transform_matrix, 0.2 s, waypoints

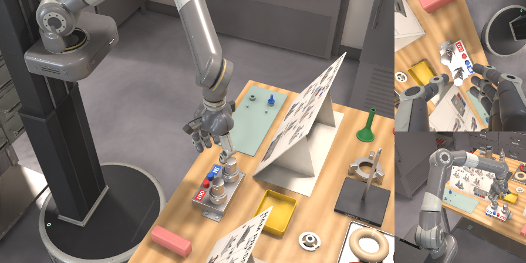R 630 -168 194, 0 0 -100, -82 57 0, 50, tips 0 -38 176, 30 35 178, 0 35 178, -30 35 178. Camera 958 -1055 1206, -28 65 -70, 93 36 -4
matrix: -0.570 -0.822 0.001 0.630 -0.822 0.570 0.000 -0.168 -0.001 0.000 -1.000 0.194; gripper: 0.050; thumb: 0.000 -0.038 0.176; index: 0.030 0.035 0.178; middle: 0.000 0.035 0.178; ring: -0.030 0.035 0.178

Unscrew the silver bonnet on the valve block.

matrix: -0.572 -0.821 0.002 0.648 -0.821 0.572 -0.002 -0.148 0.001 -0.002 -1.000 0.171; gripper: 0.049
